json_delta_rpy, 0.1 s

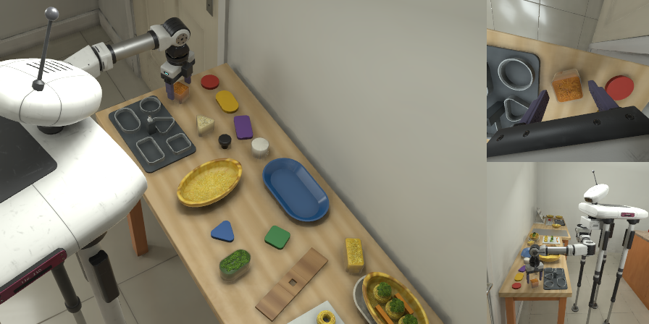R 711 311 47, 0 0 -100, 97 23 0, 76. Base. Camera -113 -763 1418, 45 42 -79, 73 -69 5

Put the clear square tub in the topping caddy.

{"arm": {"position": {"x": 0.0, "y": -0.1, "z": -3.5}}}
